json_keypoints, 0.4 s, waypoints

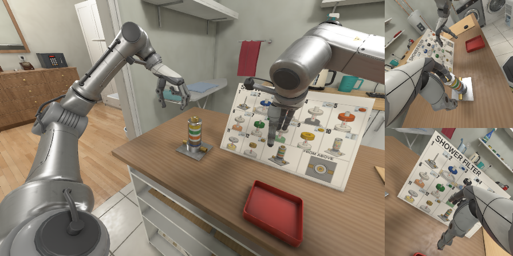R 607 87 1044, 0 0 -100, 100 0 0, 104, tips 9 -10 133, 25 112 135, 7 113 135, -11 113 131. L 524 427 1091, 0 0 -100, -46 89 0, 56, tips 13 -15 134, 26 -87 135, 6 -87 135, -11 -44 71. Head 35 28. Camera 129 56 1282, 72 51 -47, 58 -81 0
{"right": {"points": [607.6, 87.0, 1164.3, 545.5, 86.7, 1044.4, 669.2, 86.7, 1044.2], "thumb": [8.8, -9.9, 133.1], "index": [24.9, 112.2, 134.9], "middle": [6.5, 112.7, 135.4], "ring": [-11.4, 113.1, 131.4]}, "left": {"points": [524.0, 427.1, 1211.3, 506.6, 461.0, 1091.4, 541.3, 393.5, 1091.3], "thumb": [12.7, -14.7, 133.9], "index": [25.6, -86.7, 135.5], "middle": [6.5, -87.0, 135.3], "ring": [-11.0, -43.6, 71.5]}, "head": [0.619, 0.489]}

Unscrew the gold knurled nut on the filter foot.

{"right": {"points": [607.5, 86.7, 1164.3, 545.4, 86.7, 1044.4, 669.1, 86.6, 1044.2]}, "left": {"points": [556.0, 388.5, 1206.5, 557.0, 426.8, 1086.7, 555.6, 351.2, 1086.4], "thumb": [13.0, -14.6, 134.1], "index": [25.7, -86.9, 135.5], "middle": [6.4, -87.1, 135.4], "ring": [-11.0, -42.8, 71.0]}}
